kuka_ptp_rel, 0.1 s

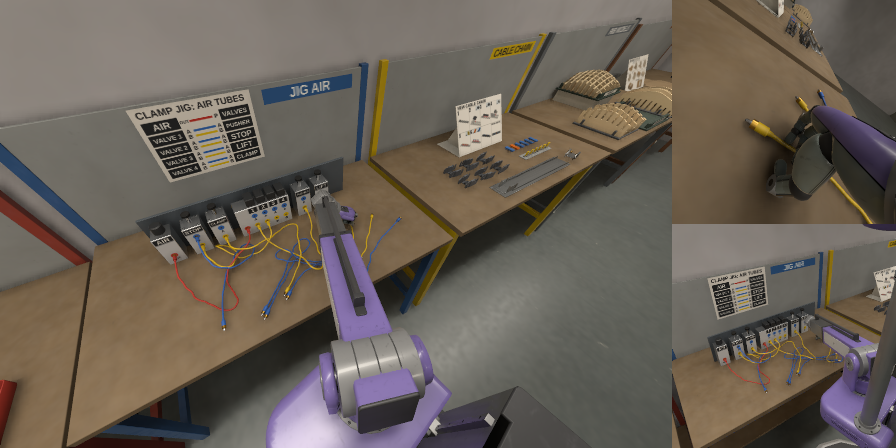R joints 30 76 185 -40 -73 99, 582 -439 -4, 5 -6 -100, -45 -90 3, 12, tips 17 26 104, 17 68 105, 7 36 87, -8 31 78, -18 32 70. Torso joints 708. Base. Camera 16 118 838, 51 -45 -73, -66 -75 0

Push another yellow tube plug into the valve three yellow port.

PTP_REL {A1 0.13, A2 0.09, A3 2.3, A4 0.02, A5 0.01, A6 -0.16}
GRIP(13.9)
SET_thumb({thumb_x 1.2, thumb_y 1.2, thumb_z -0.3})
